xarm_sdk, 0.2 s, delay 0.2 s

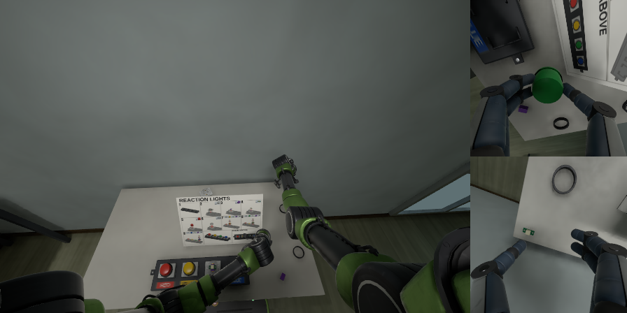R 665 -333 132, 0 0 -100, -43 90 -1, 70, tips 0 -44 145, 12 43 147, -12 43 147. L 329 -137 97, 1 -1 -100, 93 -38 1, 39, tips 0 28 145, 12 -28 146, -12 -28 146. Base. Camera 114 -6 1024, 66 -4 -75, -6 -100 0
right.set_servo_cartesian([665.1, -332.7, 131.5, -179.6, 0.1, -154.7])
right.set_gripper_position(472)
right.move_thumb(0.0, -44.2, 145.4)
right.move_index(11.5, 42.8, 146.7)
right.move_middle(-11.5, 43.0, 146.8)
left.set_servo_cartesian([329.0, -137.3, 96.6, 179.5, 0.4, 67.8])
left.set_gripper_position(261)
left.move_thumb(0.0, 27.6, 144.7)
left.move_index(11.5, -28.3, 146.4)
left.move_middle(-11.5, -28.3, 146.1)
base.move(0.0, 0.0, 0.0)

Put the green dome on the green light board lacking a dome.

right.set_servo_cartesian([562.3, -335.3, 80.3, -179.7, 0.1, -154.7])
right.set_gripper_position(476)
right.move_thumb(0.0, -44.4, 145.4)
right.move_index(11.5, 43.1, 146.7)
right.move_middle(-11.5, 43.3, 146.9)
left.set_servo_cartesian([289.1, 2.4, 106.5, 180.1, -0.2, 72.5])
left.set_gripper_position(162)
left.move_thumb(0.0, 18.9, 142.4)
left.move_index(11.5, -19.7, 144.7)
left.move_middle(-11.5, -19.6, 144.1)
